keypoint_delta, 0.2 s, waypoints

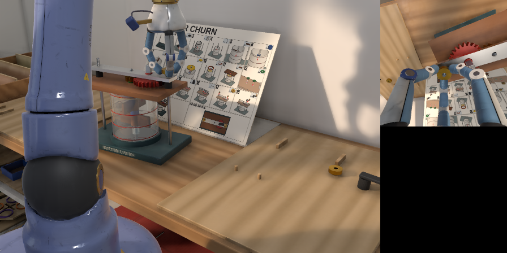R -54 260 949, 0 100 0, -17 0 98, 23, tips 0 -19 146, 17 10 146, -16 10 146. Base. Camera 475, -1 39 92, 100 1 0

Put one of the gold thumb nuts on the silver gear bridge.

R499500500493500515507500486t501512494i482491490m515494492 B500500500
